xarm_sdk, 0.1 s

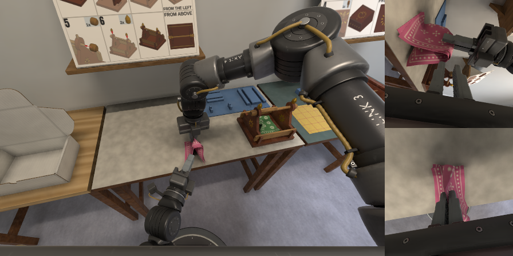R 501 -2 84, 0 0 -100, 25 -97 0, 3. L 393 7 104, 94 -34 -9, 9 -3 100, 15. Base. Head 0 50. Camera 127 0 598, 64 0 -77, 0 -100 0
right.set_servo_cartesian([501.0, -2.4, 84.2, 179.8, 0.1, 14.3])
right.set_gripper_position(20)
left.set_servo_cartesian([393.0, 6.7, 104.2, 95.2, 0.2, 70.0])
left.set_gripper_position(120)
base.move(0.0, 0.0, 0.0)
head.move(0.1, 50.0)

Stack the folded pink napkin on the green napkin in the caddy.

right.set_servo_cartesian([501.0, -2.5, 84.3, 179.8, 0.1, 14.4])
right.set_gripper_position(0)
left.set_servo_cartesian([389.2, 8.2, 105.0, 95.0, 0.2, 70.1])
